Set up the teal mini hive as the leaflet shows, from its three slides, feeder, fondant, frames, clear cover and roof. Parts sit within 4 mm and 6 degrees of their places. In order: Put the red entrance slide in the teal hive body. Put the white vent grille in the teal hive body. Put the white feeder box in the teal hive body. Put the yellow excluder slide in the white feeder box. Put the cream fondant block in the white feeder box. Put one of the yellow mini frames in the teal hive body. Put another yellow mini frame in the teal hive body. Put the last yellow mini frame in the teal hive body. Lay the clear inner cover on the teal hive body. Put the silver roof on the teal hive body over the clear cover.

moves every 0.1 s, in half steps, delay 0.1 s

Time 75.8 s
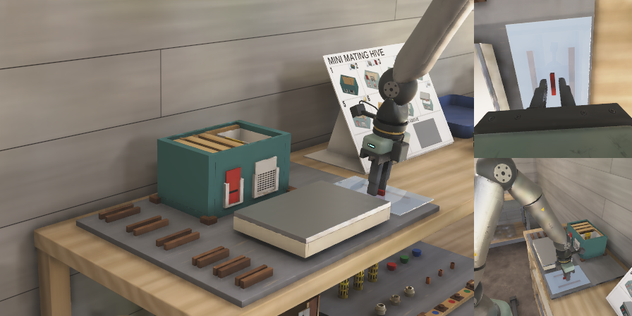C517 R576630613491599509569500572020e623497579

R500500500500500500480
R500500500
hold
hold
R500498500
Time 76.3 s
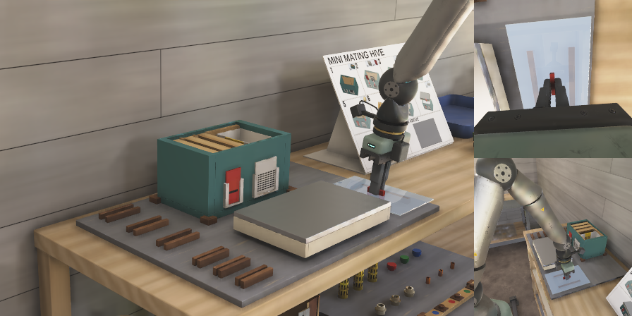C517 R576630613491599509569500572007e623497579

R500490500
R498478500500498500500
R488456500500486500500
R476436499500474500500
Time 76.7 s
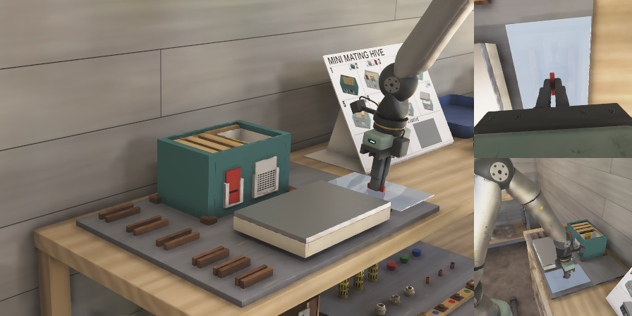C517 R575626613491599508568500574007e625496578

R470424501500468500500
R468418499500464500500
R468418499500462500500
R468420499500464500500
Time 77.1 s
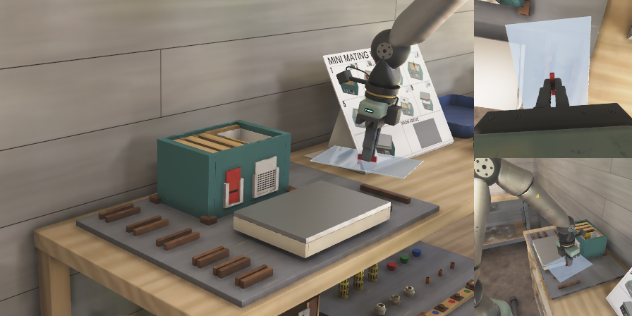C517 R569609612489599506547500588007e633492576

R464428499500464500500
R462434499500464500500
R456440501500464500500
R448446498500462500500
